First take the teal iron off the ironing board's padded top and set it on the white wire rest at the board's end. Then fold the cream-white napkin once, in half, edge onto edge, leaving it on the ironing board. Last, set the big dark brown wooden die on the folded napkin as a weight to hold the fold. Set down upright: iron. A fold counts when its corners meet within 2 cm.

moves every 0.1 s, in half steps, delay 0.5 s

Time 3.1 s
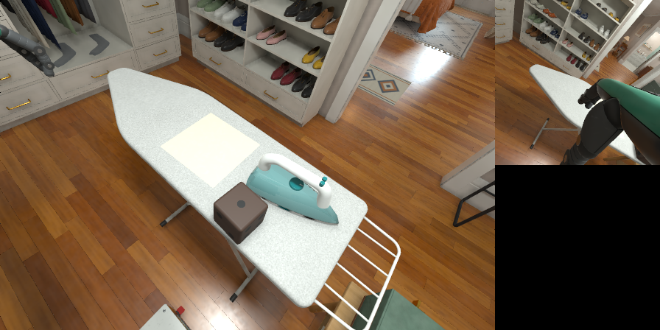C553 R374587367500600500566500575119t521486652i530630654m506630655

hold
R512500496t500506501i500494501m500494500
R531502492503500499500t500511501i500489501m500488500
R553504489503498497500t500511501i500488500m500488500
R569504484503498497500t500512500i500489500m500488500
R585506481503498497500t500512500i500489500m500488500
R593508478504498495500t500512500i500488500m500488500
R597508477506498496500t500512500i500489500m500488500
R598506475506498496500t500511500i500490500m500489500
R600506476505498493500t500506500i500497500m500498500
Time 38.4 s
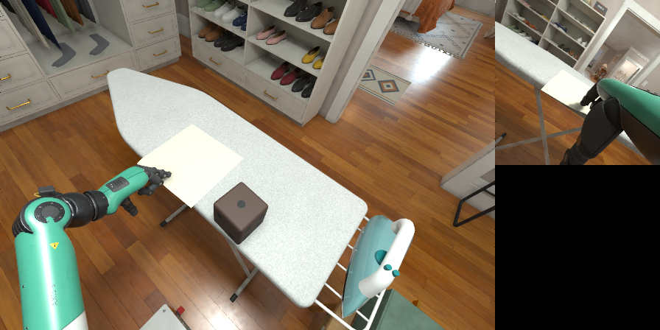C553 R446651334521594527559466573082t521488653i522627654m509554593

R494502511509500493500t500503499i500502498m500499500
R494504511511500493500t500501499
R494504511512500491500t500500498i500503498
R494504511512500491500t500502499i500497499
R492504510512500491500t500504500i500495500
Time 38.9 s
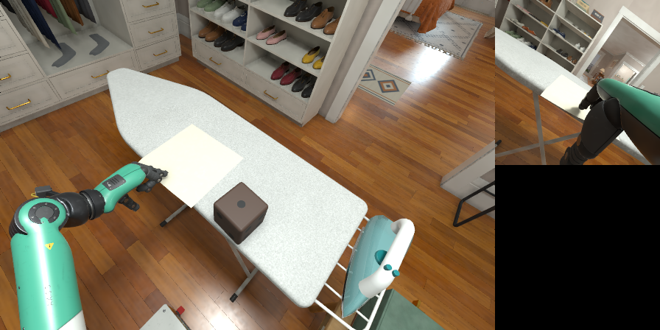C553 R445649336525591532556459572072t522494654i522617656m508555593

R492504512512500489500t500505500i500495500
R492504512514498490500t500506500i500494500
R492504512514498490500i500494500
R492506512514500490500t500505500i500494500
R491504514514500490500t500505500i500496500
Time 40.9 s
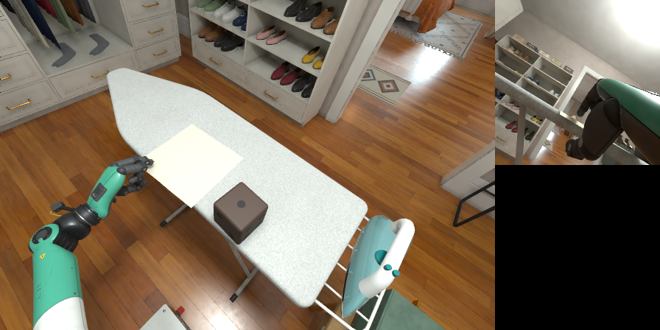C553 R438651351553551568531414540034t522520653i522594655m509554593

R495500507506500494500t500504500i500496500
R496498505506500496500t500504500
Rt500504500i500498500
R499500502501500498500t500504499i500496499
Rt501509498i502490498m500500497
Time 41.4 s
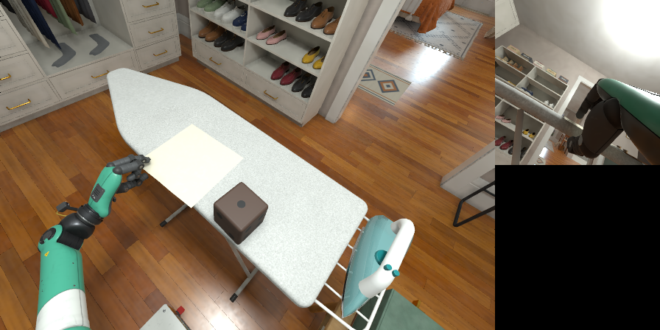C553 R436650354556540573524408531025t521526653i522588655m509554592

Rt500501500i500499500m500501500
Rt500503500i500498500m500500499
R502494501t499497501i499505501m500500502
R504488501
R502484501
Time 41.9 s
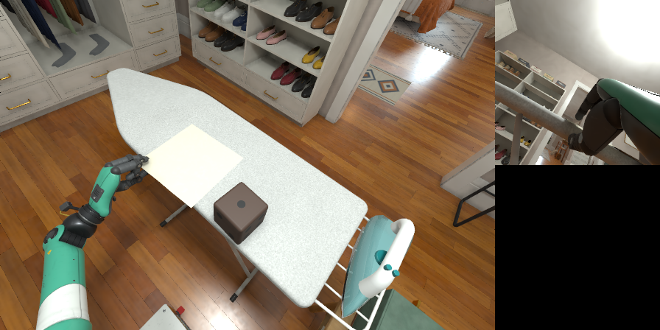C553 R435650355557534575521406527017t521532653i523583655m509554592

R500484500
R499482497499500502500i500501500
R499482497
R499484497
R500488500499500502500
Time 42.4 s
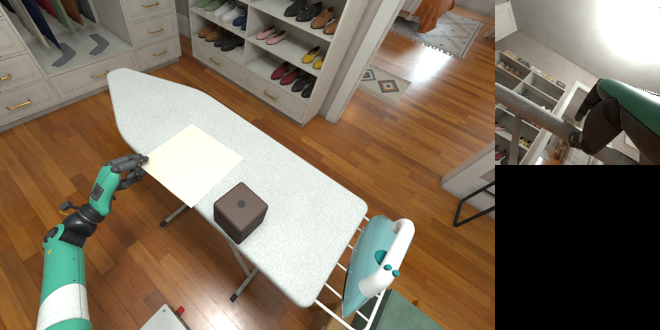C553 R436649355557534575521406527014t521534653i523582654m509554592

R500494500
hold
hold
Rt500505500i500496500
R500498500
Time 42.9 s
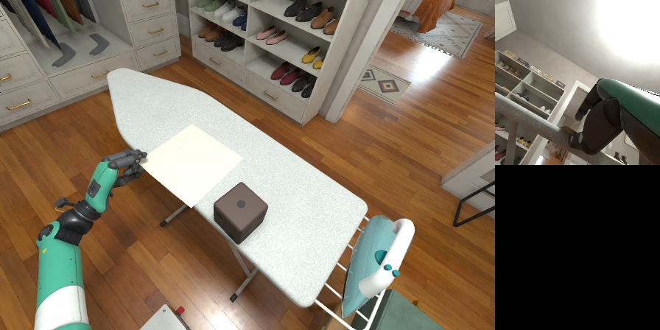C553 R435644355557535574521406528015t521533653i523583654m509554593

hold
Rt500504500i500496500
Rt500504500
Ri500496500
Rt500504500i501496500
Rt500504500i501496500
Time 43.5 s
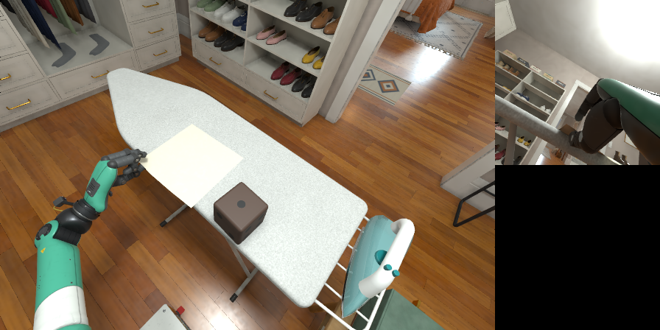C553 R435643355556536574522407528010t521536653i523580655m509554593

Rt500504500i501496500
Rt500504500i500496500
Rt500504500i500496500
Rt500504500i500496500
Rt500504500i501496500
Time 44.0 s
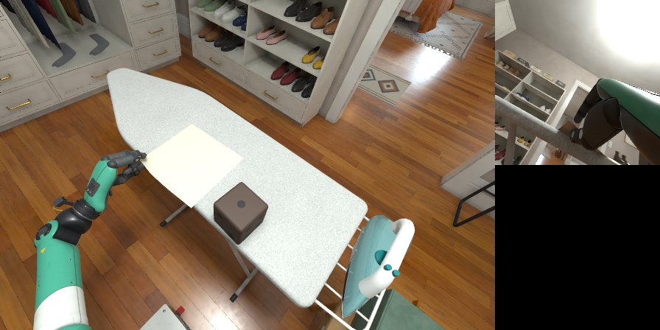C553 R435643355556536574522407528003t522542653i524575655m509554593

Rt500504500i501496500
Rt500505500i501495500
Rt500506500i501494499
Ri500495499
Rt500509497i501492498m500500499
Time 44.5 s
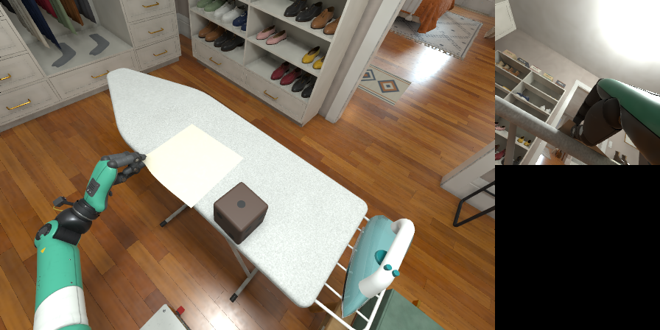C553 R435643355556536574522407528000t522548653i524569655m509554593

Rt501514495i502487496m500500496
Rt501518494i503483494
Rt501518494m500500496
Rm500500496
R504476506497500501500m500500496
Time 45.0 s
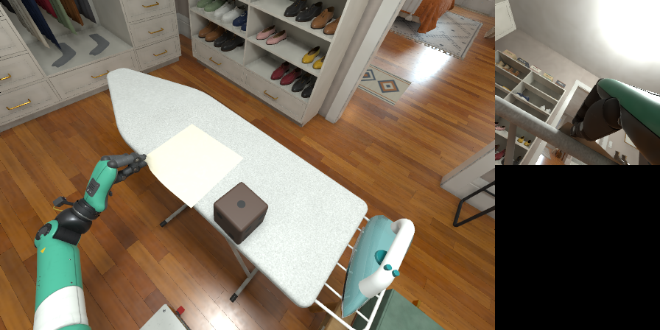C553 R435643355556536574522407528000t522549655i525568656m509554593

R514434515492500506500m500500496
R525412526486500510500m500500496
R533414533483500513500m500500496
R548428538478500515500m500500496
R567440543474500520500m500501497
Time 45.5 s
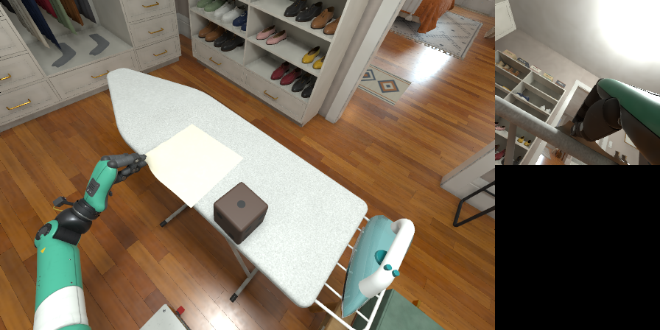C553 R435643355556536574522407528000t522550654i525568656m509554587

R577450551473498522500
R579462558474498520500m500501499
R572476566476500519500
R563494573476500519500
R549518577477500517500
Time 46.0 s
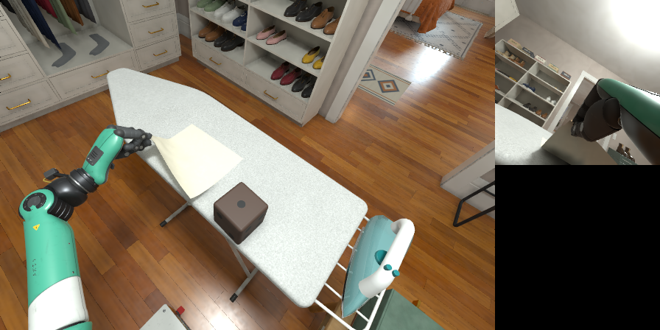C553 R443624362552552567532415542000t521550654i525568656m509554581

R536542579477500517500
R522560569474500518500
R510570555474500520500
R505566540473500522500
R504554531471500522500
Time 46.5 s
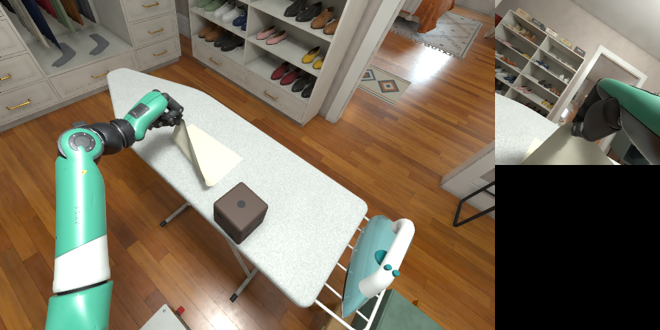C553 R463617378539577551546436561000t521550654i525568656m509556579

R505536523470500523500
R506520519472500524500
R507510517473500522500
R507506515471500522500
R506504513471500522500
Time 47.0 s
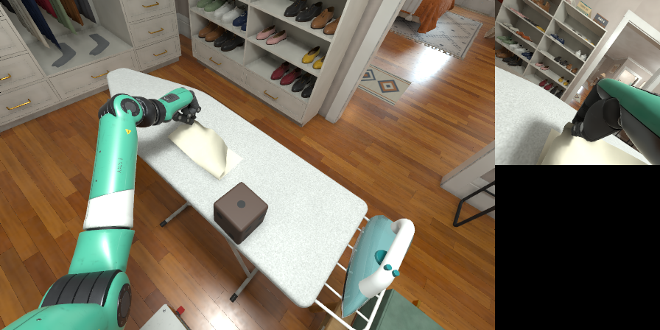C553 R468632394526591533555458572000t521550654i525568656m509556579

R508502513471500522500
R507502511471500522500
R507502509473500522500
R504500506479500516500
R501498503491500507500
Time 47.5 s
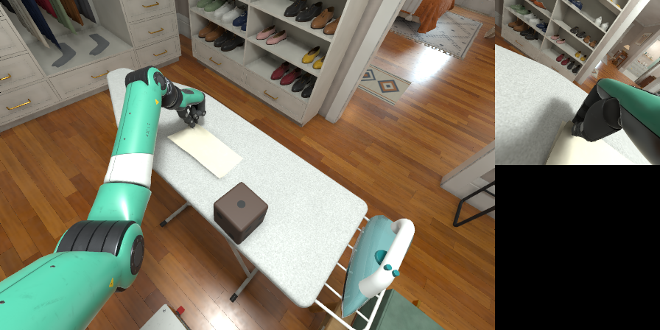C553 R469640399503600504561495579000t520550654i525568656m509556579

R499498502t503513496i502486496m500500501
R503498503t502503498i500495498m500499506
R504498506t502492499i499506499m500499511
R504498506t501489499i497514500m500501509
R506498506t501488500i498512500m500500508
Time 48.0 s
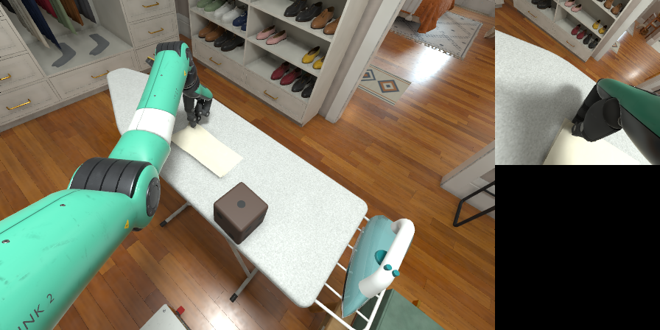C553 R470641400484596478558527577000t520551654i525568656m509556579

R507496509t500493500i499506500m500500503
R506496508t500498500i500499499m500500502
R506496506m500500501
R508494507i500499500
R507490509
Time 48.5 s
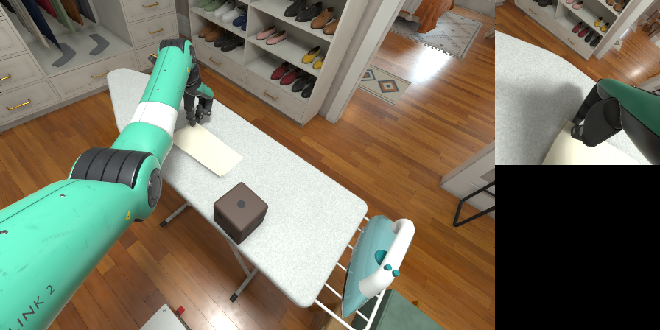C553 R470640401483596478558528576000t521545653i524573655m509555588

R507486511
R507484511
R507480509t500497500i500503500
R507470511
R506460508t500495500i499505500
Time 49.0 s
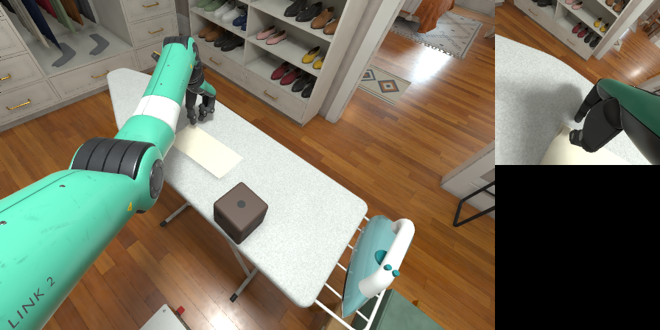C553 R472639404483596478558528576008t521538653i523577655m509555593

R504452506t500495500i499505500
R503442503i499505500
R502434501t500494500i499506500
R500438500t500496500
R498454499t500495500i499505500
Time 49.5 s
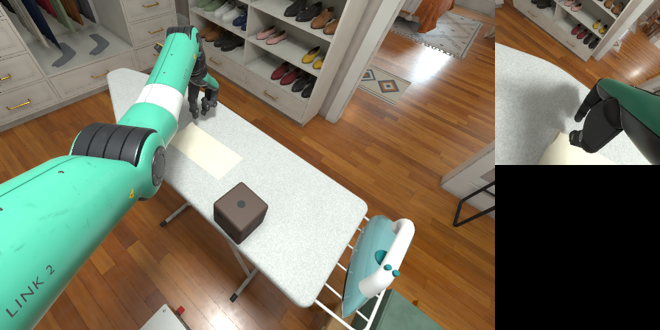C553 R474634407483596478558528576011t521536653i523579655m509555593

R498474499
R500490500
hold
hold
R500498500
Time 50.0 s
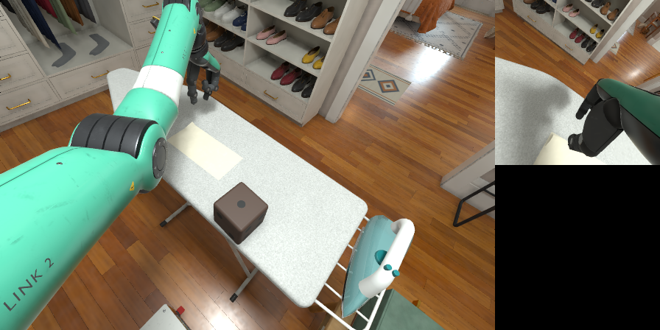C553 R475618407483596479558527577022t521529653i522587655m509555593

R496506494
R484520484503500497500
R474536472506500494500
R467550463508500494500
R464556458508500494500
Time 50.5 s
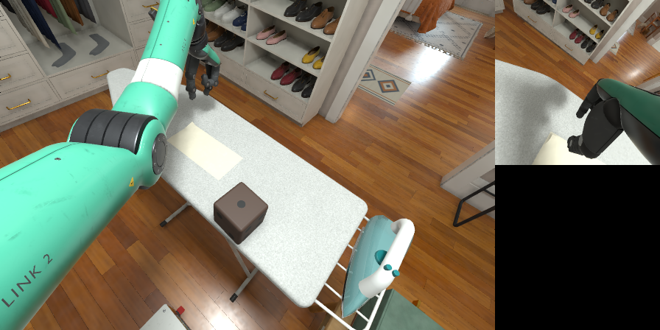C553 R475615407483596478558528576026t521526653i522590655m509555593

R462558457509500493500
R467552463508500494500
R473544475506500496500
R482538490
R491536501
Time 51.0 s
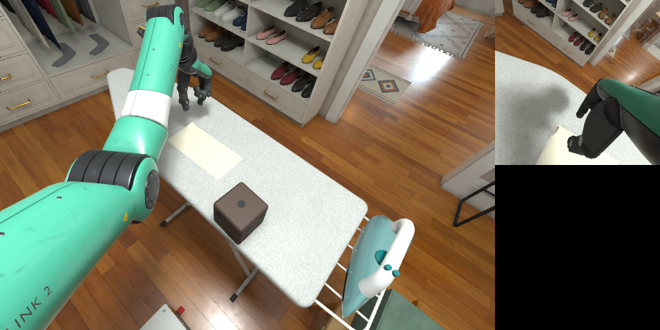C553 R469623401487598483559521578026t521526653i522590655m509555593

R497530509500500500500
R498522512
R498516512
R499514510
R499514508
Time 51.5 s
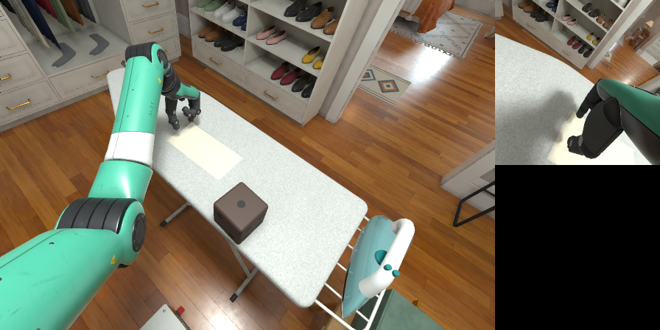C553 R461636394491599489560514579026t521526653i522590655m509555593

R499512508
R500506506
hold
hold
R500502500
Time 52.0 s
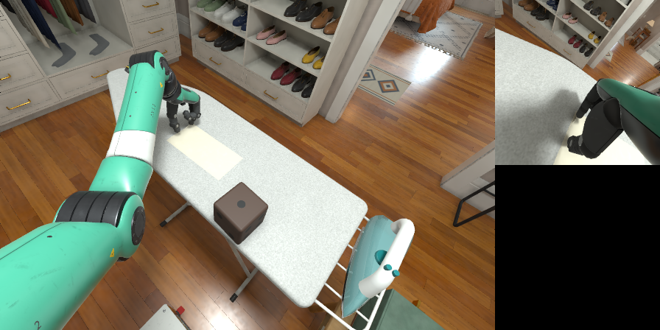C553 R461642397491599489560514579026t521526653i522590655m509555593

R500498500
R500486500
R500468500
R500446500
R503430499t501498500i500501499
R510422482t501493500i500507499
R522424463501500498500t500487500i499512500
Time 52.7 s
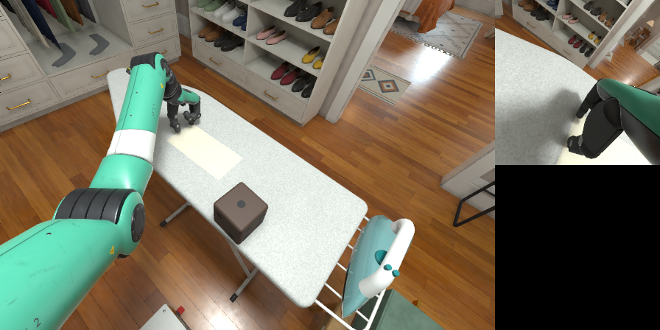C553 R461643398491599489560514579026t521526653i522590655m509555593

R535446438501502498500t500484500i500516500
R545470421501504498500t500482500i500517500
R550486412501504496500t500482500i500517500
R553490411501504496500t501486501i500517500
R553490411499504497500t500485499i500515498
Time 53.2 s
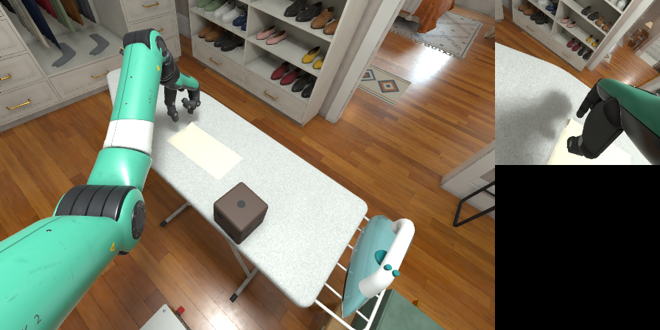C553 R462628397491599490560513579029t521524653i522592654m509555593

R554492409499504497500t500489498i500509498
R551492410499504497500
R553490411499506496500
R553490411501506496500
R553492411501504498500
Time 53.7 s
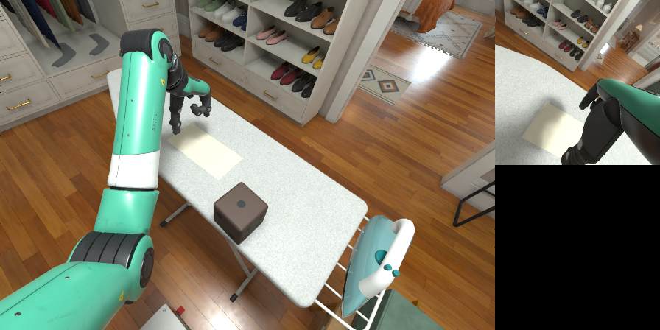C553 R474618376494600494563509577070t521497654i521620655m509555593

R554492409499504497500
R552490408499504496500
R551490410501504496500
R552492414501504498500
R546492425499504497500
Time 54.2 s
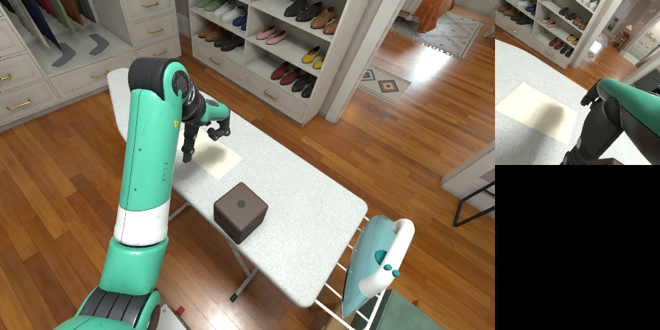C553 R488615351496600497566505575085t521486652i521629653m509555593

R538494435499504497500
R528496451501502498500
R520496467501502498500
R510498484
hold
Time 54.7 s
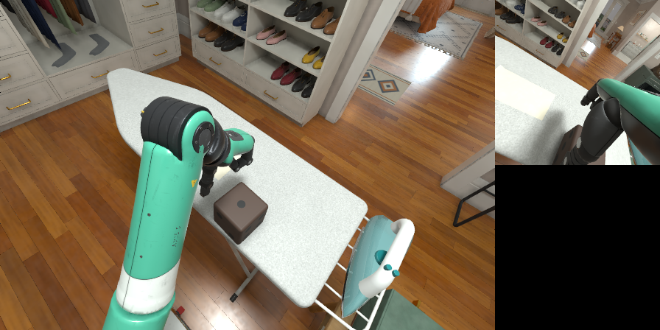C553 R503612326498600500569501573086t521486652i521629653m509555593

hold
R500500500
hold
hold
Ri501500500
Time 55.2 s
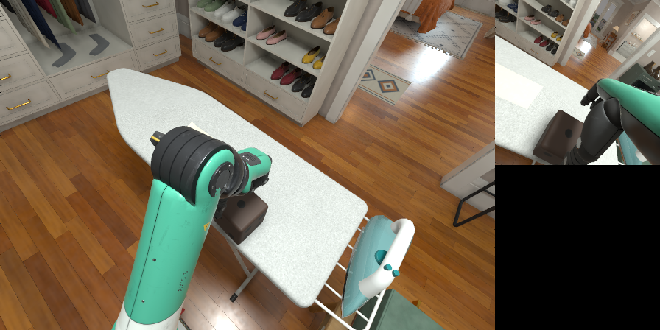C553 R509611314500600501570500571086t521486652i521629653m509555593

Ri502500500m499501508
Ri505501500m498506532
Ri507501500m497537554
Ri506501501m496564549
Rm497559527
Rm502539506
Rm502518500
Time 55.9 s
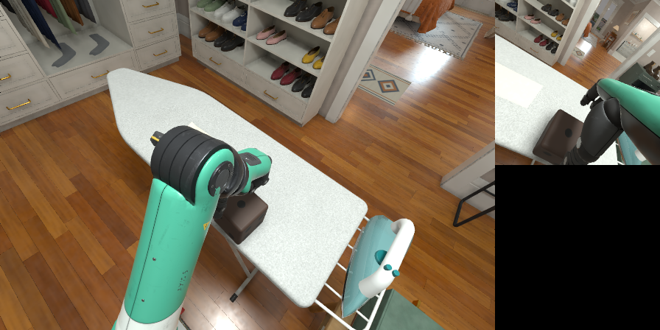C553 R509611314500600500570500571085t521486652i523629653m508555598

hold
hold
hold
hold
hold
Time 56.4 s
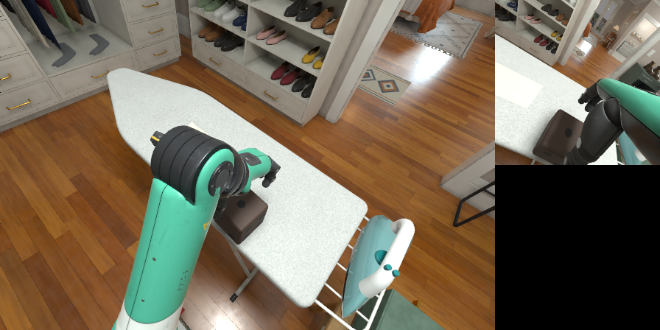C553 R509611314500600500570500571119t521486652i530630653m504621655

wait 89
R500516500
R500532500
R501544498
R500548500
R500550500
R500546500
R500538500
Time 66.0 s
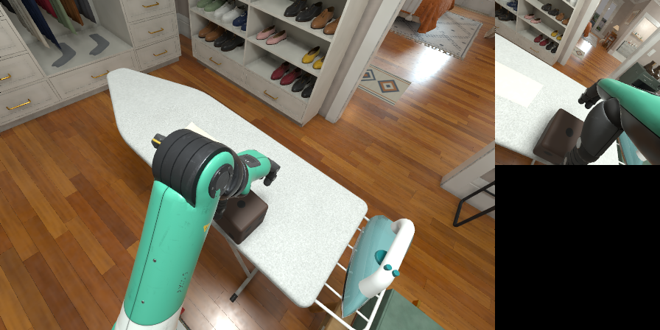C553 R509613314500600500570500571119t521486652i530630653m506630655

R498526499
R498514499
hold
hold
Rt500509502i500493502m500498500
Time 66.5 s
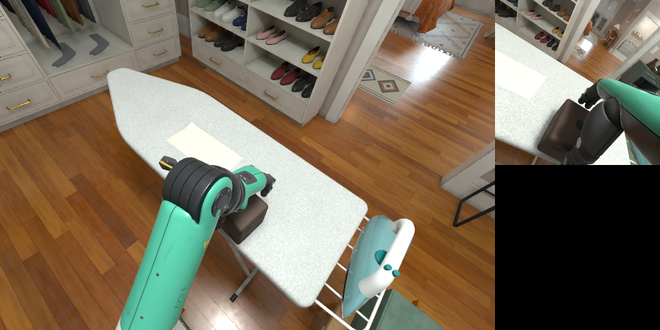C553 R510626314500600500571500571119t521486652i530630653m506630655

Rt500514502i500487502m500492500
Rt500517501i500485501m500488500
Rt500512500i500501500m500488500
Rt500498500m500488500
Rt500505501i500495501m500499500
Rt500516501i500483501m500498500
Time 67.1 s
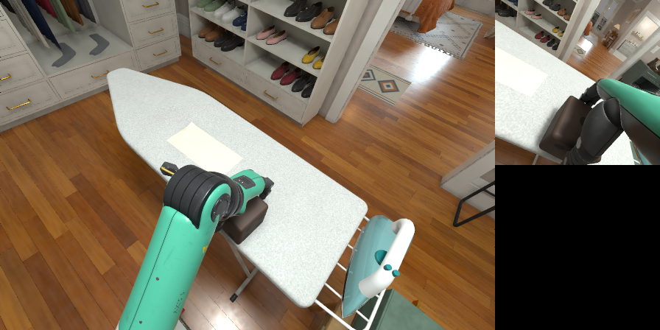C553 R509629314500600500570500571119t521486652i530630653m506630655

Rt501529500i500481501m500495500
Rt501531499i500484501m500491500
hold
Rt501529499
R502498501t501528499
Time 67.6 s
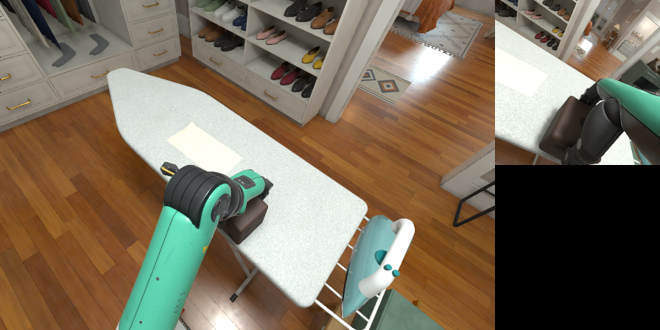C553 R509629314500600500570500571100t522499653i530622655m506617655

hold
R502496501
R500484500
R500466500
R499448502
R498436506
R491438520498498499500
R482450540
R470470560500496500500
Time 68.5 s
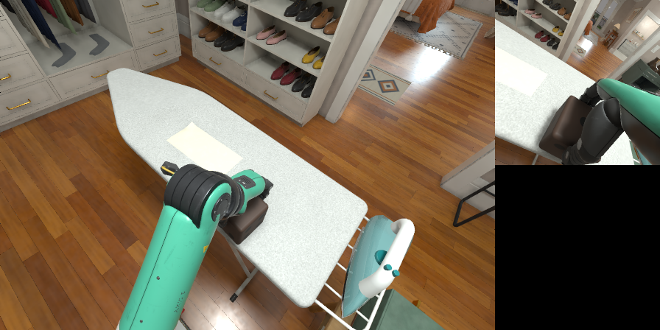C553 R509628314500600500571500571095t522503653i530617655m506618655

R463486574
R461492580500496500500
R460492581502494501500
R461492580502494501500
R461494580502496501500
